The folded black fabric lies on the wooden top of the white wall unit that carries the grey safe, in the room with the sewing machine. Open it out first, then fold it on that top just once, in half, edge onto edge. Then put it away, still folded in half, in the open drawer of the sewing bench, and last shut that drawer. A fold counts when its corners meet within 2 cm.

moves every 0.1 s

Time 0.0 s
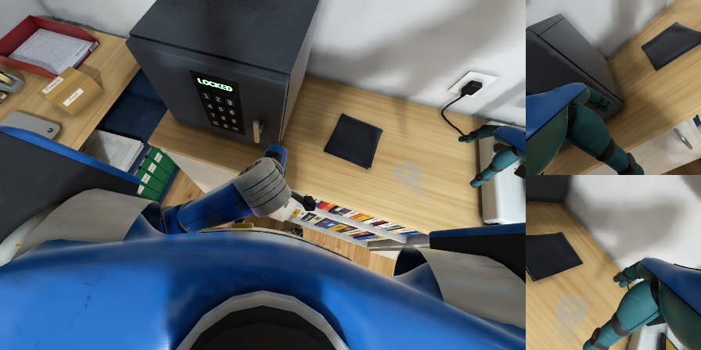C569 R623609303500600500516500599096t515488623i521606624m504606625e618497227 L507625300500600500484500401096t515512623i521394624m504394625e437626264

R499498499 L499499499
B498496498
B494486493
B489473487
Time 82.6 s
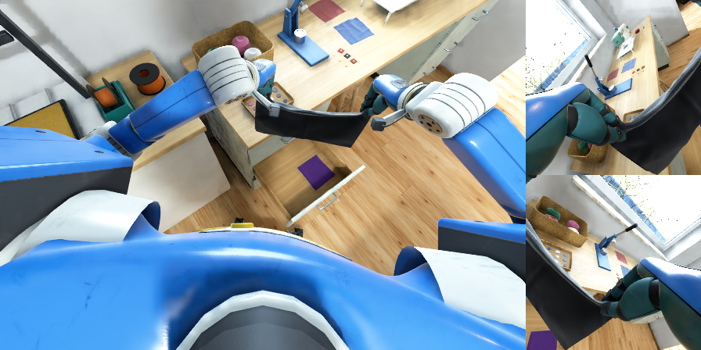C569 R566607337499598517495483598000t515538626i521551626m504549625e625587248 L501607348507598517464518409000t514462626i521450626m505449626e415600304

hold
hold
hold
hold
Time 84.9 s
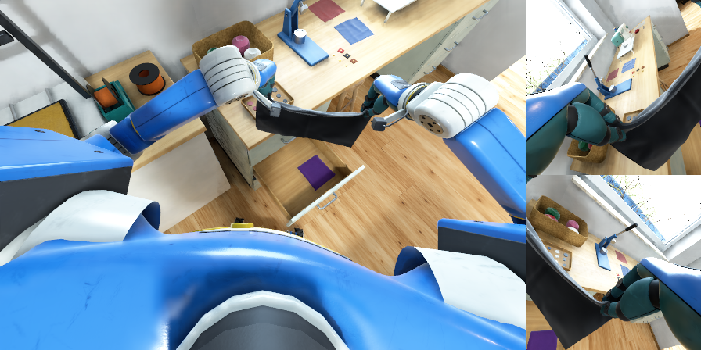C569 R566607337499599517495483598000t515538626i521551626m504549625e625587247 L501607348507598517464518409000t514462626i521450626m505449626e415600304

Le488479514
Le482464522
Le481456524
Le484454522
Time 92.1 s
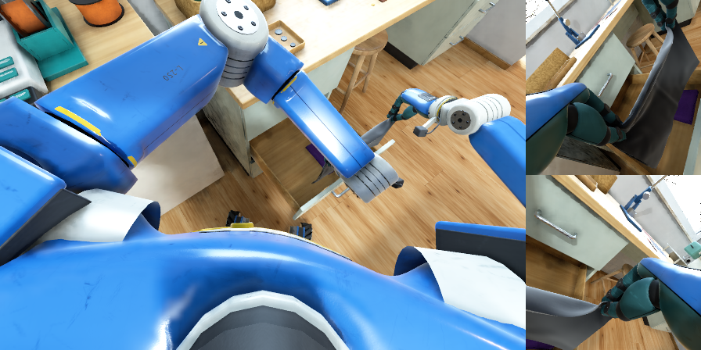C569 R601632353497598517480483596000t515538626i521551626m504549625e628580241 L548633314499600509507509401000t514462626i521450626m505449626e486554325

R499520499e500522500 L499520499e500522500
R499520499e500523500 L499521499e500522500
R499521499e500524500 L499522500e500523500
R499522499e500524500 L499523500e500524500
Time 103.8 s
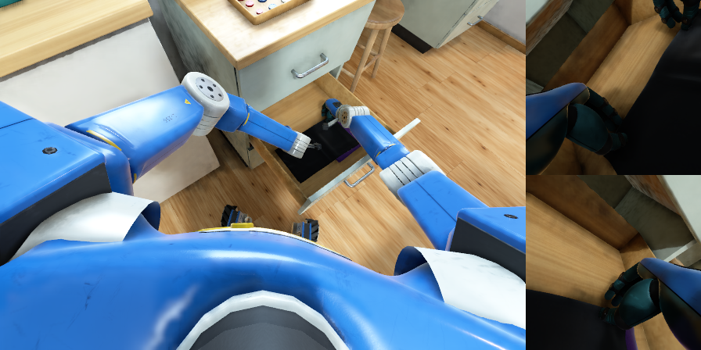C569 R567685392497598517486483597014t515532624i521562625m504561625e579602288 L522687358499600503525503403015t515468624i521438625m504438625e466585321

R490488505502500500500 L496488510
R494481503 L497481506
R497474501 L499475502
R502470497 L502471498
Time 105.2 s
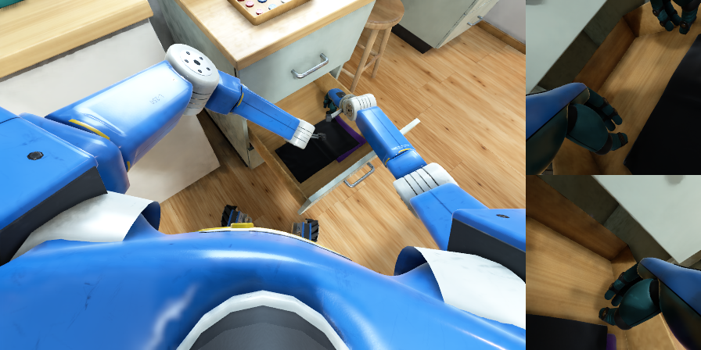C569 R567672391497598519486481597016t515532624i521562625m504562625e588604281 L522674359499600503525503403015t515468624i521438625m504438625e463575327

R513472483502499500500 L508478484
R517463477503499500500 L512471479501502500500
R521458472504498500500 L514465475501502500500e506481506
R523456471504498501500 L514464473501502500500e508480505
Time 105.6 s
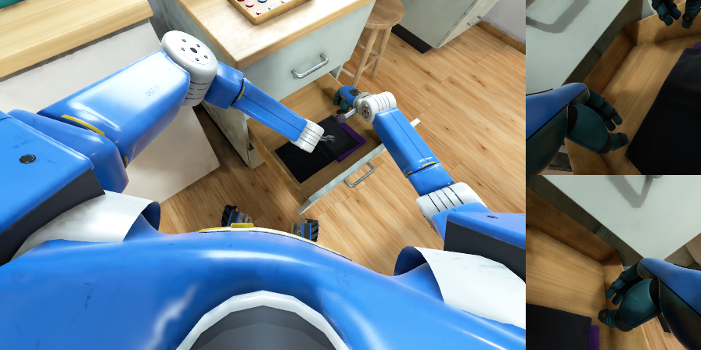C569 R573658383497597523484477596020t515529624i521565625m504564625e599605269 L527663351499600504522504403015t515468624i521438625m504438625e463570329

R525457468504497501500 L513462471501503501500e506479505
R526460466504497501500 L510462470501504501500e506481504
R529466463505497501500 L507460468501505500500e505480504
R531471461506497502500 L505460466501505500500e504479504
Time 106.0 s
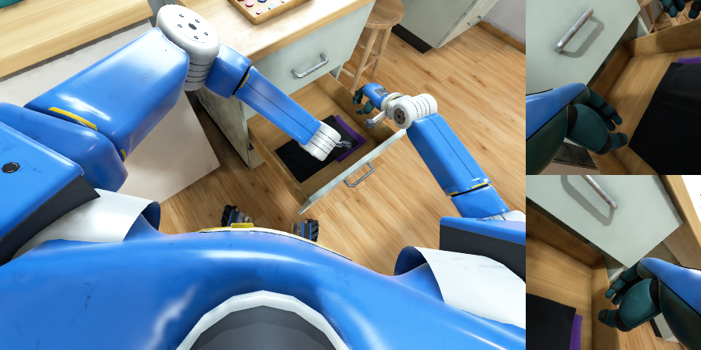C569 R584643370495596529481471594020t515529624i521565625m504564625e614599254 L531648339499600506517506402015t515468624i521438625m504438625e465561331

R533474458507497502500e534470453 L504459464501506500500e505479503
R533476458507497502500 L502460465501506501500
R534480457507497501500 L501462467501506501500
R533486457508497502500 L499468471501505501500
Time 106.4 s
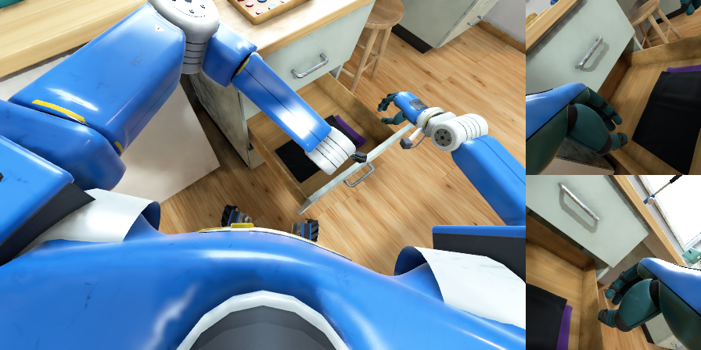C569 R598634353491592538478461590020t515529624i521565625m504564625e627585235 L533632326500600508509508401015t515468624i521438625m504438625e467553332

R533493456509498502500 L497475476501504500500
R535500455510500502500 L495482481500503500500
R534508457509500502500e515436494 L494487485500502500500e503492499
R532515461508500502500e507460498 L494490488500502500500
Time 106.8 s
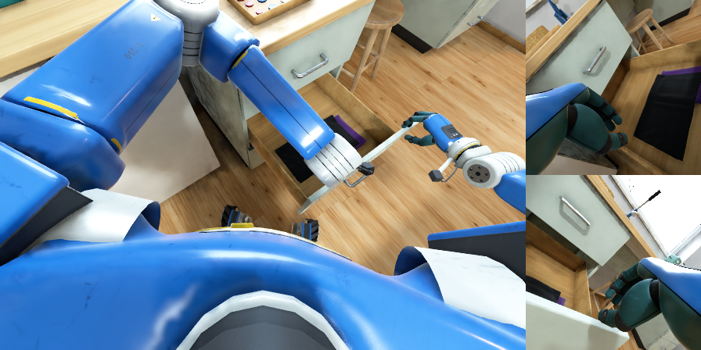C569 R612633336489586549478449583020t515529624i521565625m504564625e635559225 L531624317500600509504509400015t515468624i521438625m504438625e468550333

R520528471506499502500 L496493492
R512539481504500502500 L498496495
R502546492 L499498497
R496545500
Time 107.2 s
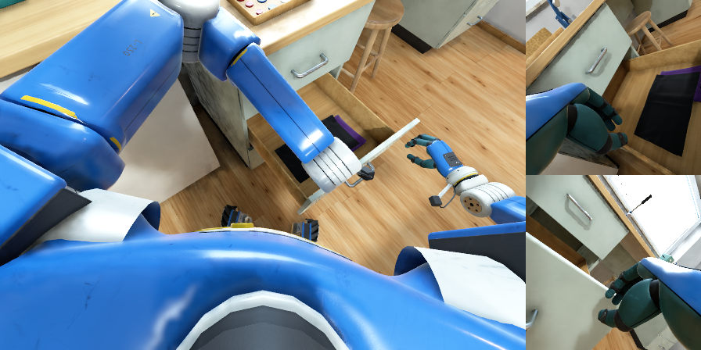C569 R618648328486583555479444580020t515529624i521565625m504564625e634564225 L530623315500600509503509400015t515468624i521438625m504438625e469549333

R492535504
R492522505
R495510503
R498502501500500499500
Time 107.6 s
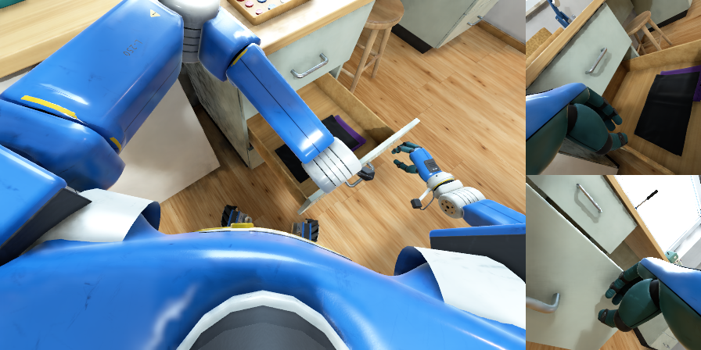C569 R615659330486583554479444580020t515529624i521565625m504564625e631575228 L530623315500600509503509400015t515468624i521438625m504438625e469549332

hold
hold
hold
R497499503
R495499506
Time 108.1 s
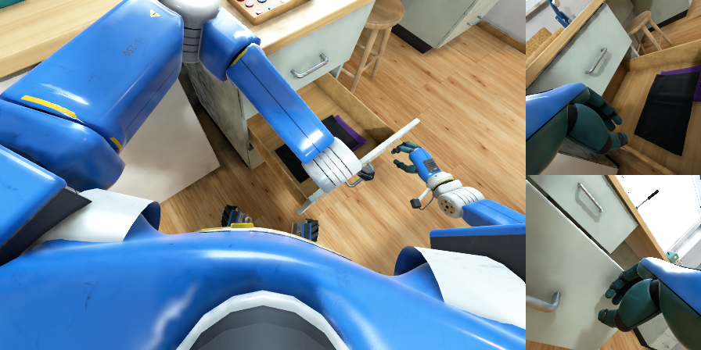C569 R615659330486583554479444580020t515529624i521565625m504564625e631575228 L530623315500600509503509400015t515468624i521438625m504438625e469549333

R491499511
R488499515
R484499521
R480499526
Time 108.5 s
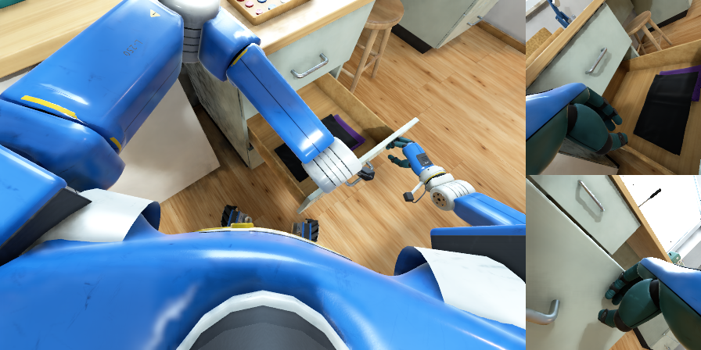C569 R611659336486583554479444580019t515529624i521563625m504564625e630579231 L530623315500600509503509400015t515468624i521438625m504438625e469549333

R475499533
R472498537499501500500
R470498540i500502501m500501500
R469498541500500500500i501503501
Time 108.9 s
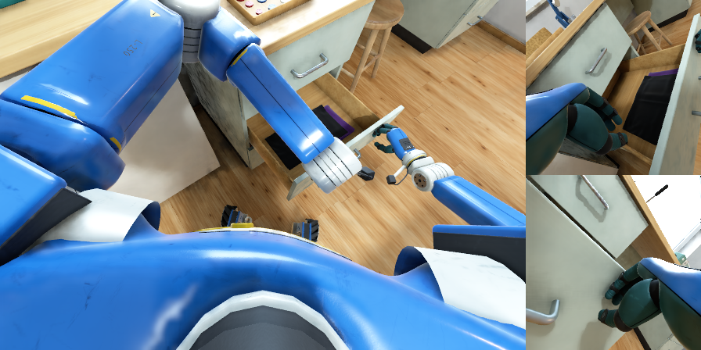C569 R601660350486583554480444581019t515529624i521563625m504563625e625588237 L530623315500600509503509400015t515468624i521438625m504438625e469549333

R469498541m500502500
R469498541
R468498541i500503501
R469497540i500503501
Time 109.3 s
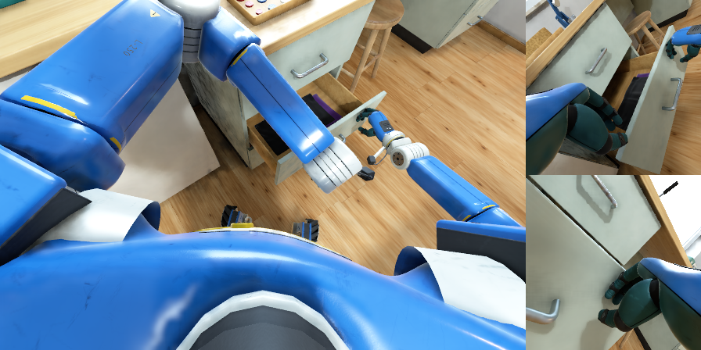C569 R589660366486583554480444580020t515529624i521564625m504564625e616598249 L530623315500600509503509400015t515468624i521438625m504438625e469549332

R469497540m501501501
R469497540
R469497541
R469498540i500503500
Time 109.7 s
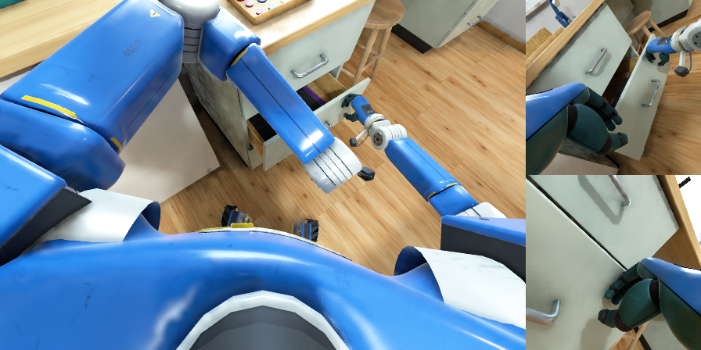C569 R577660382486583554480444580020t515529624i521564626m505564625e606604262 L530623315500600509503509400015t515468624i521438625m504438625e469549332

R470498538
R473498534m500501500
R479497527m499501500
R483497521
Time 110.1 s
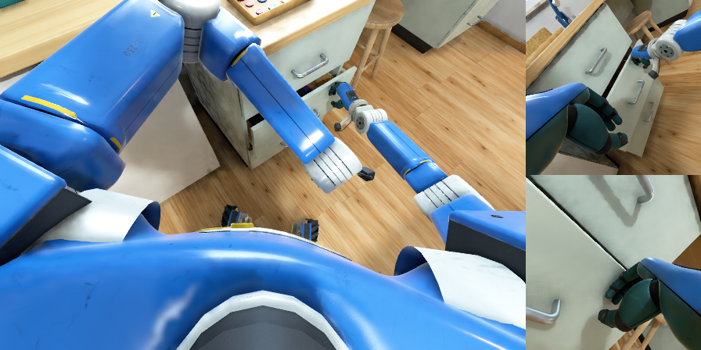C569 R567660396486583554479444580020t515529624i521565625m504565625e596603276 L530623315500600509503509400015t515468624i521438625m504438625e469549332

R488497516i501503501
R489497513
R492498509m500499500
R494498506
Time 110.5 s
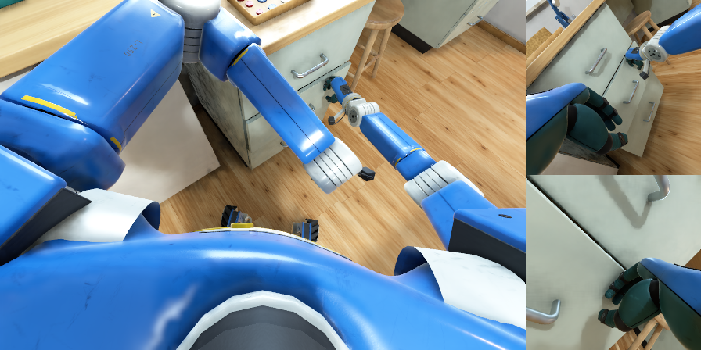C569 R563660401486583554480444580020t515529624i521564626m504565625e591601282 L530623315500600509503509400015t515468624i521438625m504438625e469549332

R497498503
R498498501
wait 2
R498498500
R497498501i500503500
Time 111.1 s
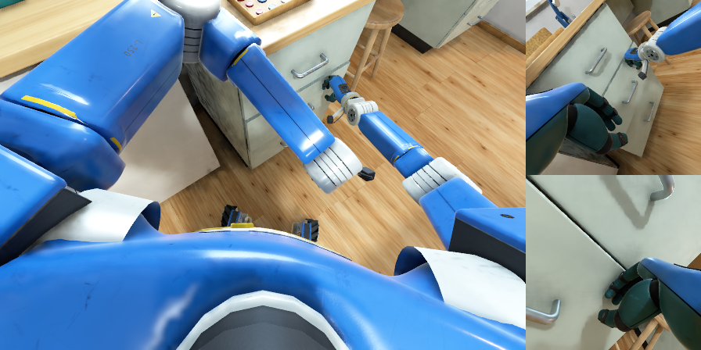C569 R562660402486583554480444580020t515529624i521564626m504564625e590601283 L531623315500600509503509400015t515468624i521438625m504438625e469549332

R497498502
R496498503
R497498503i500503501
R497498503
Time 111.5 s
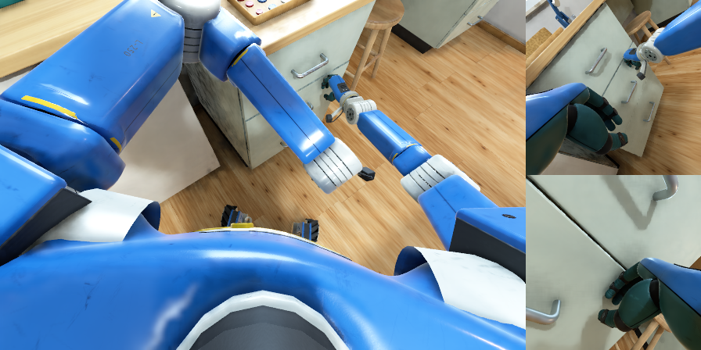C569 R561660403486583554479444580020t515529624i521564625m504564625e589600284 L531623315500600509503509400015t515468624i521438625m504438625e469549332

R497498502
R497498502
R497498503
R496498503i500504501
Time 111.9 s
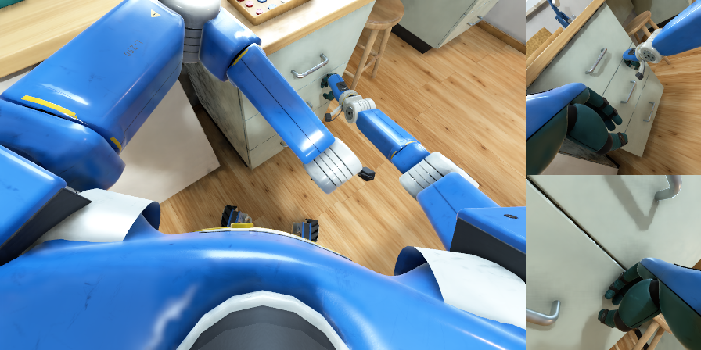C569 R561659405486583554480444580018t515529624i521562625m504563625e589600286 L531623315500600509503509400015t515468624i521438625m504438625e469549332

R496499503m500502500
R495499504i500506501
R499499499i500508501
Rm500505501
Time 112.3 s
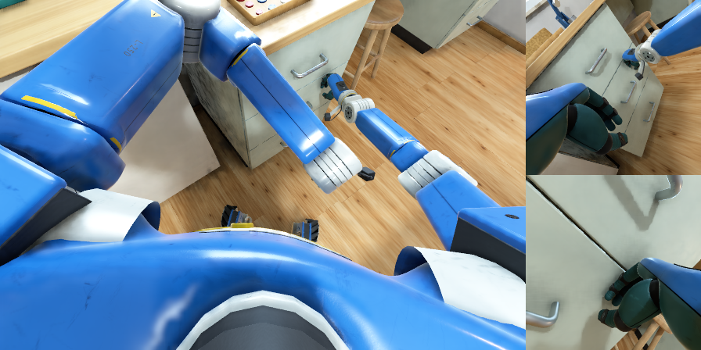C569 R561660405486583555480444580018t515529624i521562625m504562624e588600286 L530623315500600509503509400015t515468624i521438625m504438625e469549333

Ri501508501m501504501
Rm501503501
Ri501507501
Ri501507502m500503502
R499497498
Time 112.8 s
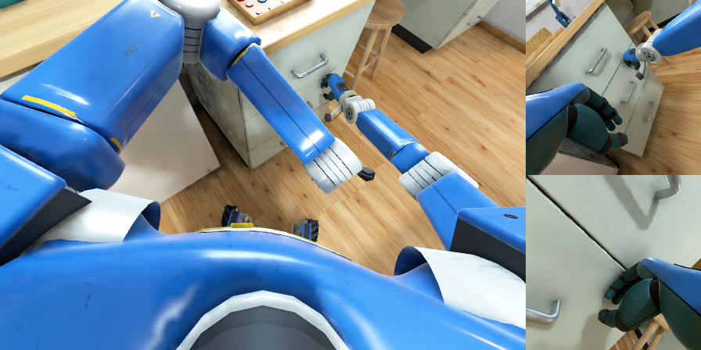C569 R561660404486583554480444580020t515529624i521564625m504564625e589600286 L530623315500600509503509400015t515468624i521438625m504438625e469549332

R502496493
R509494485i500506501
R517491475m500499499
R522490468t500492500i500504499m500505499
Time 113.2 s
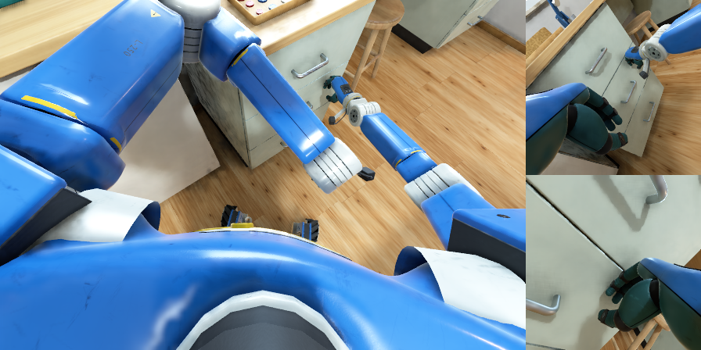C569 R565658399486583554480444580024t515529624i521570627m504566626e593603278 L531623315500600509503509400015t515468624i521438625m504438625e469549332

R524488465i500502499
R523487466t500494500
R522486467
R519488472
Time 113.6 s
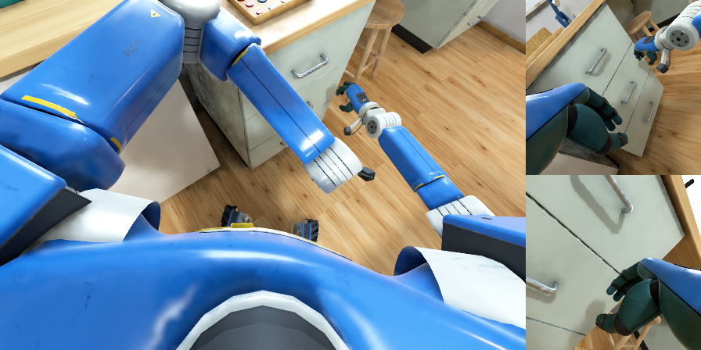C569 R574654386486583554480444580035t515522624i521572626m504572626e603606263 L531623315500600509503509400015t515468624i521438625m504438625e469549332

R514491479
R507494488
hold
R500498499
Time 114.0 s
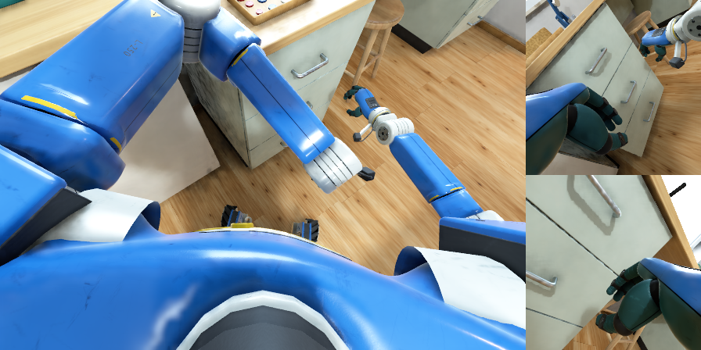C569 R578651380486583554479444580035t515522624i521572626m504572626e607605257 L530623315500600509503509400015t515468624i521438625m504438625e469549332

hold
hold
hold
hold
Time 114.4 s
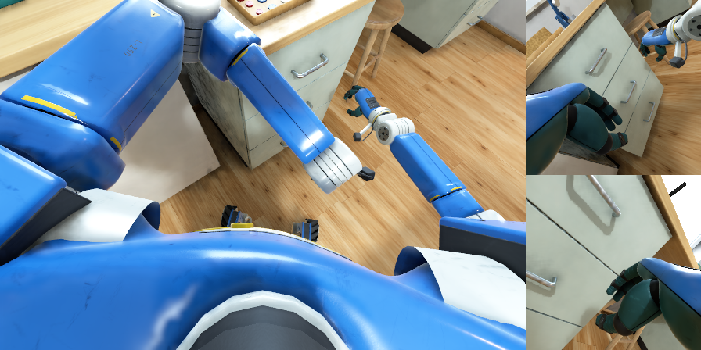C569 R578651380486583554479444580035t515522624i521572626m504572626e607604257 L530623315500600509503509400015t515468624i521438625m504438625e469549332

hold
hold
hold
hold
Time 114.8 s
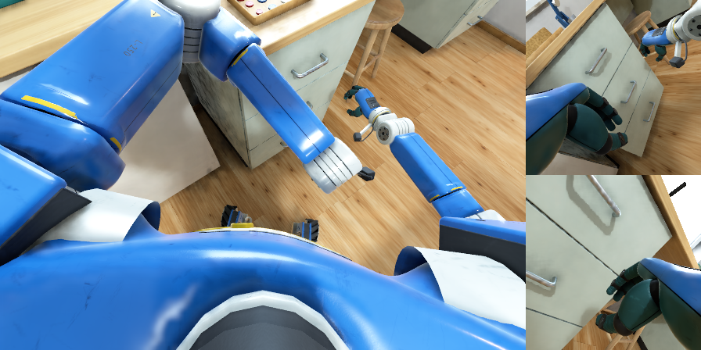C569 R578651380486583554479444580035t515522624i521572626m504572626e607604257 L530623315500600509503509400015t515468624i521438625m504438625e469549332

done
